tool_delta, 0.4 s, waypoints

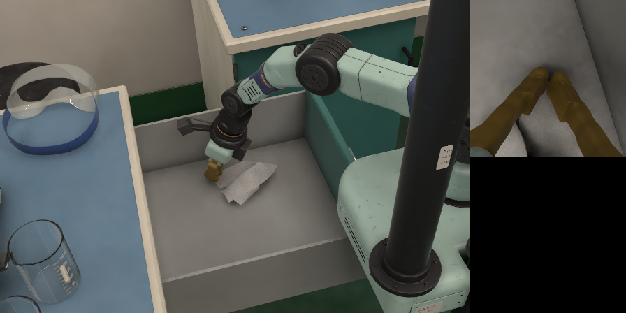R -107 873 830, -31 94 13, 38 0 92, 2. Camera 889, -5 71 70, 100 7 0

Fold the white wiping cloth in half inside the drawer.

R505502504497500507504
